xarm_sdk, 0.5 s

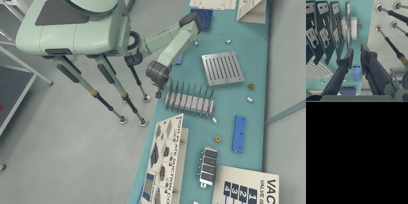R 431 -226 187, 4 26 -97, -98 18 0, 16. Base. Camera 501 -627 947, -15 37 -91, 99 8 -13
arm.set_servo_cartesian([430.5, -225.6, 187.1, 179.8, 15.0, -100.6])
arm.set_gripper_position(115)
base.move(0.0, 0.0, 0.0)

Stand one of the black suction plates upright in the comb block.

arm.set_servo_cartesian([446.0, -237.8, 183.0, 179.8, 15.0, -101.1])
base.move(-0.1, -0.1, 0.0)
